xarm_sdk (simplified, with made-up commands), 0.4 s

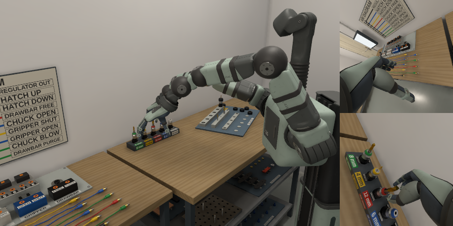R 615 -504 980, -1 0 -100, 91 -41 -1, 15, tips 13 20 104, 13 59 105, 6 36 62, -8 34 55. L 570 72 1155, 0 0 -100, -100 0 0, 81, tips 13 10 103, 18 -89 104, 3 -89 105, -11 -90 102. Base. Camera 508 998 1579, 1 -94 -35, -100 0 -3
right.set_servo_cartesian([614.7, -503.6, 979.7, -179.3, 0.2, 65.5])
right.set_gripper_position(162)
right.move_thumb(12.8, 19.8, 104.3)
right.move_index(12.5, 59.4, 105.5)
right.move_middle(5.6, 36.1, 61.7)
right.move_ring(-8.4, 33.8, 55.2)
left.set_servo_cartesian([570.2, 71.8, 1155.0, 179.8, 0.0, -90.0])
left.set_gripper_position(850)
left.move_thumb(12.6, 10.3, 103.3)
left.move_index(17.8, -89.0, 104.3)
left.move_middle(3.4, -89.5, 105.3)
left.move_ring(-10.6, -90.1, 102.1)
base.move(0.0, 0.0, 0.0)

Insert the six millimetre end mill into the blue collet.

right.set_servo_cartesian([614.7, -504.2, 1012.1, -179.3, 0.3, 65.5])
right.set_gripper_position(166)
right.move_thumb(12.9, 19.6, 104.3)
right.move_index(12.4, 59.2, 105.4)
right.move_middle(5.6, 36.2, 61.9)
right.move_ring(-8.4, 34.0, 55.2)
left.set_servo_cartesian([570.3, 71.9, 1155.0, 179.9, 0.0, -90.0])
base.move(-0.1, -0.1, 0.0)
